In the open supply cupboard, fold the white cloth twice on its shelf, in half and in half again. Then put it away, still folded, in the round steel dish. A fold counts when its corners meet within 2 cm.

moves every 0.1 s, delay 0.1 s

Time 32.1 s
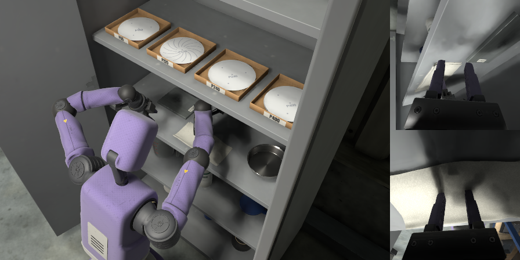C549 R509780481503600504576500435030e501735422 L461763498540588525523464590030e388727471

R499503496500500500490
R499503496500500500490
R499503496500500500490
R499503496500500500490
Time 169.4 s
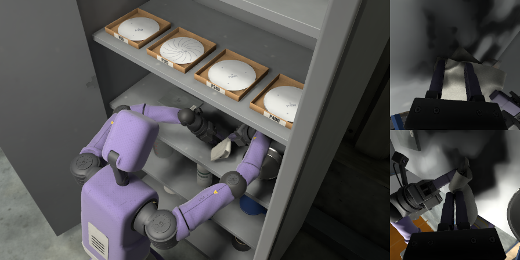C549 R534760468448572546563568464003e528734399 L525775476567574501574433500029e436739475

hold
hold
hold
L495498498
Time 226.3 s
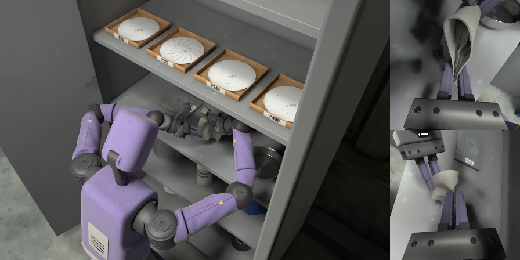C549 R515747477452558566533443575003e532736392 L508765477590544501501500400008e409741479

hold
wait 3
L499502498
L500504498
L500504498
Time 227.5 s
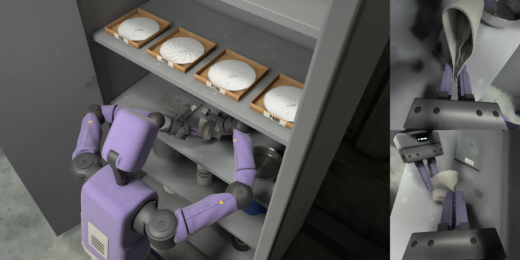C549 R515747477452558566533443575003e532736392 L508767477590544501501500400008e409742479

hold
L500500498
L500500498
hold
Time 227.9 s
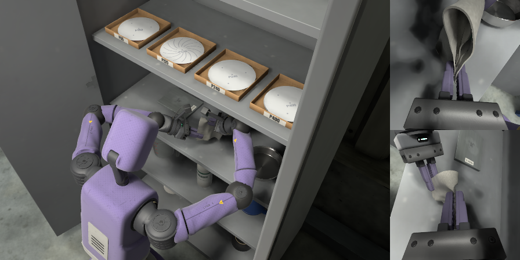C549 R515747477452558566533443575003e532736392 L508767477590544501501500400005e409742479

L499499498501500500509
hold
hold
L500499498500500500509
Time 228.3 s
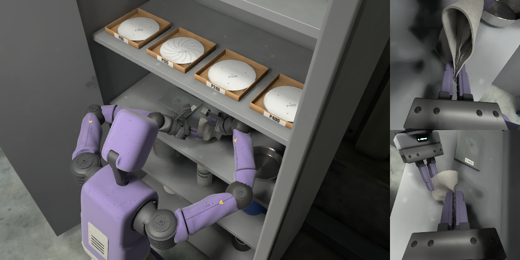C549 R515747477452558566533443575003e532736392 L508767477590544501501500400006e409742479

hold
L499500498
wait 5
L499500499
L498501499
L498502498
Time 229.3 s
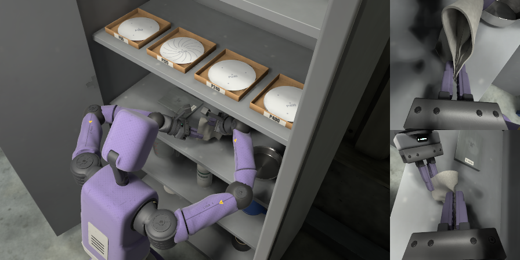C549 R515747477452558566533443575003e532736392 L508767477590544501501500400006e409742479

L498503497
L498503498
L498502498
L498503498
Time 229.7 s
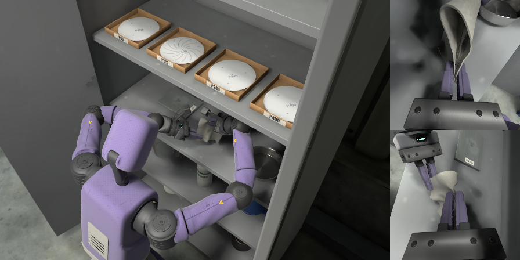C549 R515748477452558565533443575003e532736392 L507768477590544501501500400006e408743479

L498503498
hold
hold
hold
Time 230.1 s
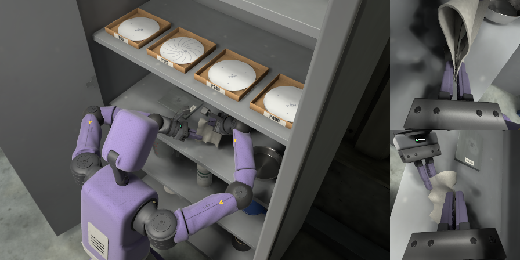C549 R515748477452558565533443575003e532736392 L507769477590544501501500400006e408743479

hold
hold
hold
hold
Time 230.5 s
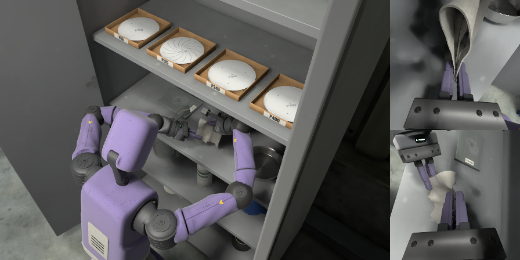C549 R515747477452558565533443575003e532736392 L507769477590544501501500400006e408743479

hold
hold
hold
hold
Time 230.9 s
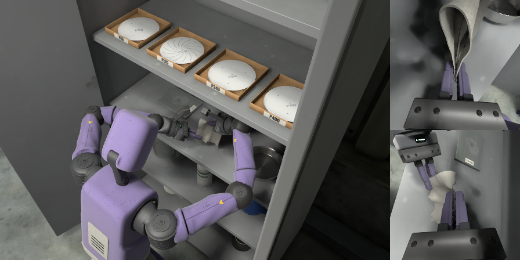C549 R515747477452558565533443575003e532736392 L507769477590544501501500400006e408743479

hold
L499500495
L499500493
hold
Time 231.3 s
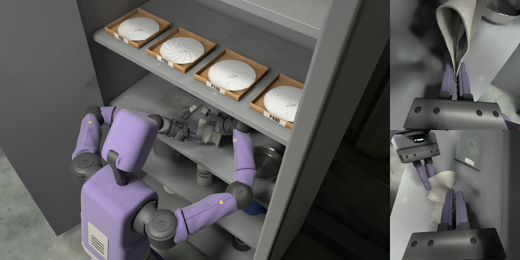C549 R515747477452558565533443575003e532736392 L507769476590544501501500400006e408744479

L500500497
hold
hold
L499500495500500500522
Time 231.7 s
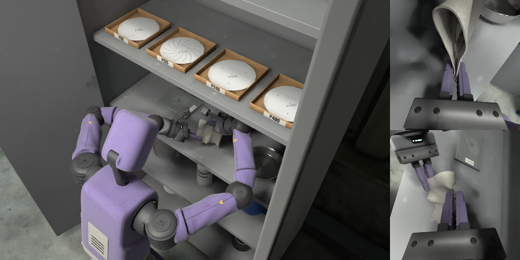C549 R515747477452558565533443575003e532736392 L507769476590544501501500400006e408744479

L499500493
L499500494
hold
hold
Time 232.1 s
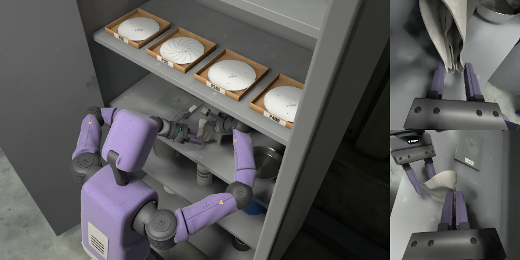C549 R515747477452558566533443575003e532736392 L507769474590544501501500400028e408745479

hold
hold
hold
hold
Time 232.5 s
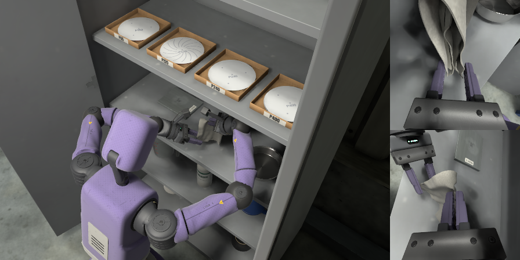C549 R515747477452558566533443575003e532736392 L507769474590544501501500400028e408745479

hold
hold
hold
hold
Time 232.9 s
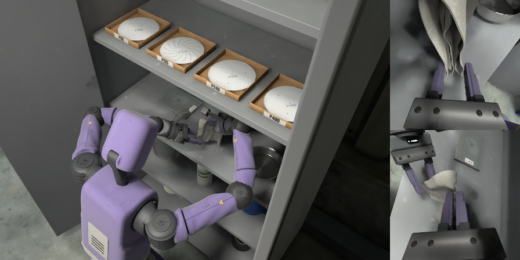C549 R515747477452558566533443575003e532736392 L507769474590544501501500400028e408745479

hold
hold
L501500498
L502501498
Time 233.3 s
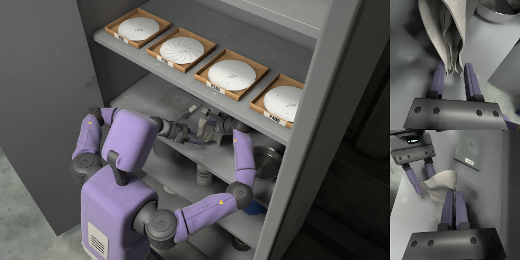C549 R515747477452558566533443575003e532736392 L507769474590544501501500400028e408745479

L502501499
L501501499
L500501498
L500500498
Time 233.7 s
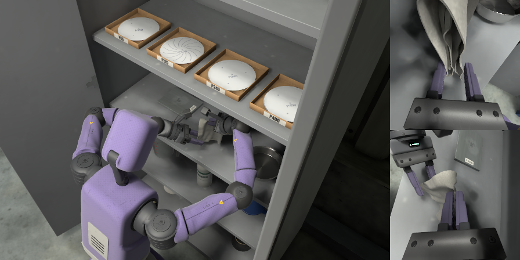C549 R515747477452558566533443575003e532736392 L508770474590544501501500400028e409745479

hold
hold
L499499498500500500497
hold
hold
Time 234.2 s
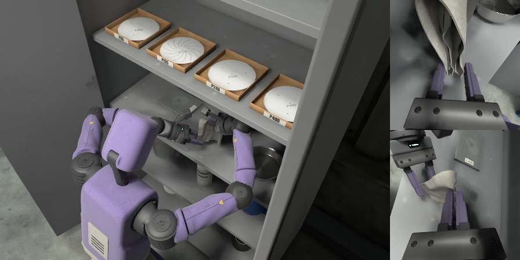C549 R515747477452558566533443575003e532736392 L508770474590544501501500400025e409745479

L499499499500500500497
hold
L500500498500500500497
L500500498
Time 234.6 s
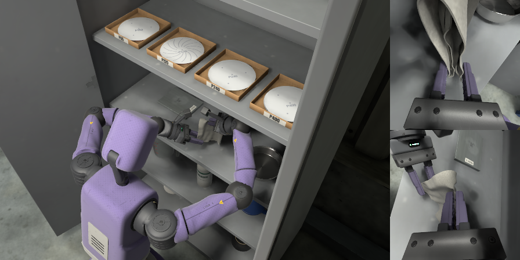C549 R515747477452558566533443575003e532736392 L508770474590544501501500400019e409745479

L499499498500500500497
L499499499
L500499499500500500497
hold
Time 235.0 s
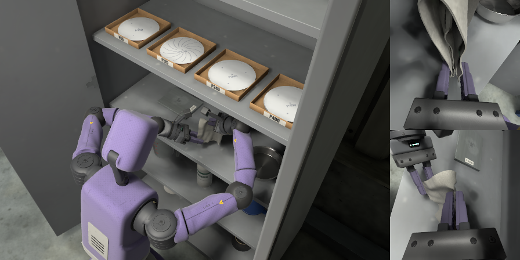C549 R515747477452558566533443575003e532736392 L508770474590544501501500400013e409745479

L499500498500500500497
hold
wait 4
L499500498500500500503
hold
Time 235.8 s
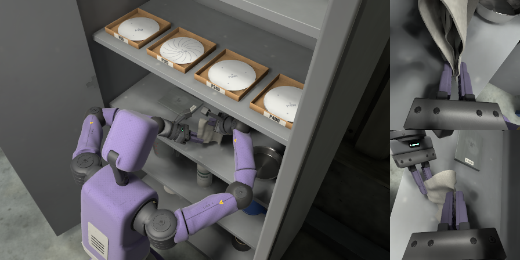C549 R515747477452558566533443575003e532736392 L508770474590544501501500400010e409745479

hold
hold
L500499499500500500497
hold
L499500498500500500496
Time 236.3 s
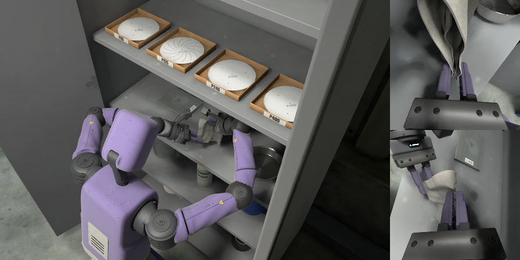C549 R515747477452558566533443575003e532736392 L508770474590544501501500400013e409745479

L499500498
L500499498501500500504
L500499498
hold
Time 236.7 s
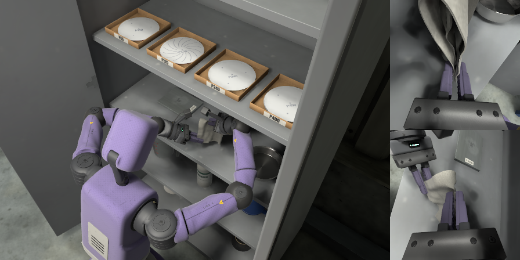C549 R515747477452558566533443575003e532736392 L508770474590544501501500400009e410745479

L499500499
hold
hold
hold
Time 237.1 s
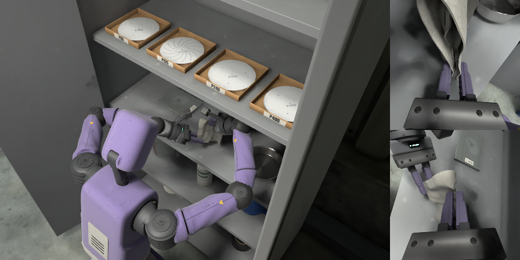C549 R515747477452558566533443575003e532736392 L508770474590544501501500400012e410745479

L500500498
L501501498
L502501498
hold
L501501499
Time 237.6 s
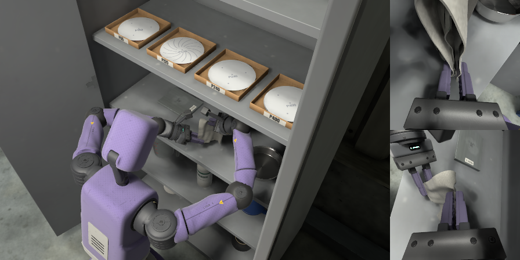C549 R515747477452558566533443575003e532736392 L509771474590544501501500400012e410745479

L502501499
L502501498
L501501498
hold
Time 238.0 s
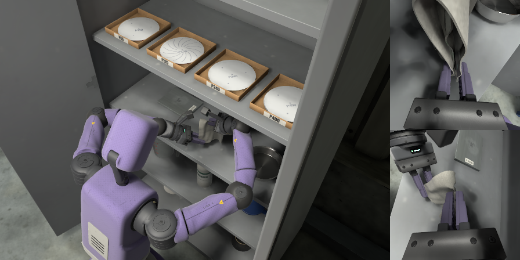C549 R515747477452558566533443575003e532736392 L510771474590544501501500400012e411746479

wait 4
L500499499500500500497
L500499499500500500497
L499499498500500500497
hold
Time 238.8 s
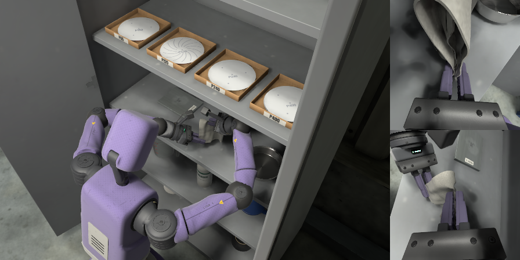C549 R515747477452558566533443575003e532736392 L510771474590544501501500400008e412746479

hold
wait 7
L499500500
L498500502
L498500503
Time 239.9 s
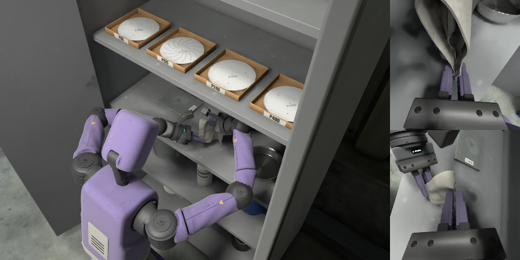C549 R515747477452558566533443575003e532736392 L510771475590544501501500400008e411746479

L498500502
L498500502
L499499502
L499499502
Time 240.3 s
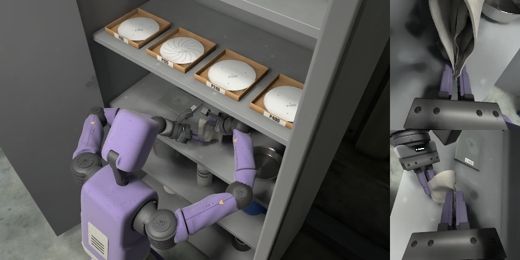C549 R515747477452558566533443575003e532736392 L509771476590544501501500400008e411745479

L498500502
L498500502
L498499502
hold
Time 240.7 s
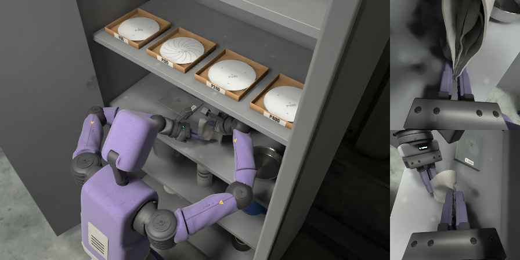C549 R515747477452558566533443575003e532736392 L509772478590544501501500400008e410744479

L499500499
hold
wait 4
L499501499
L498502499
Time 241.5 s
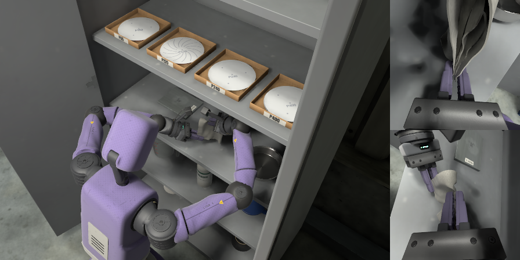C549 R515747477452558566533443575003e532736392 L509772479590544501501500400008e410744479

L497502499
L497501499
L497501499
L498502499
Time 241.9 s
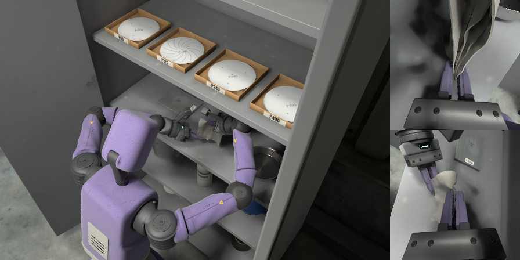C549 R515747477452558566533443575003e532736392 L508773479590544501501500400008e409744479

L499501499
hold
hold
hold
